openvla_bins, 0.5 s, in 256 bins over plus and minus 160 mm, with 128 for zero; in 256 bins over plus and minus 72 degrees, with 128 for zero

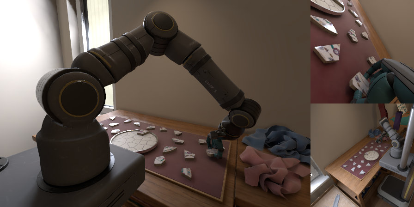R 212 187 526, -1 98 21, -11 -21 97, 13, tips 14 21 90, 14 58 91, 5 37 54. Base. Camera 1096, 1 -98 -22

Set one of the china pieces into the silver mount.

128 123 127 128 128 128 0 128 128 128 128 128 128 128 129 127 128 128 128
